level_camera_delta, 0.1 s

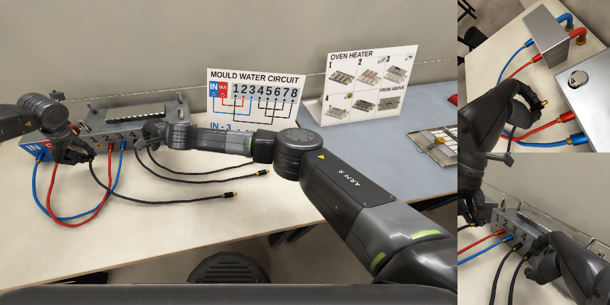R -283 502 432, -46 88 9, -50 -34 80, 34, tips 14 23 125, 24 71 125, 6 72 125, -10 40 66, -21 39 60. L -488 511 379, 34 92 19, 88 -39 27, 12, tips 16 -34 124, 23 -61 125, 7 -61 125, -10 -42 56, -22 -42 51. Base. Head 0 52. Camera 590, 0 79 61, 100 0 0

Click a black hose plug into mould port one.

R500500500500500500499t500500500i500500500m500500501r500500500l500500500 L495516517502507499488t503471487i498515494m499514493r500500500l501501500 B500500500
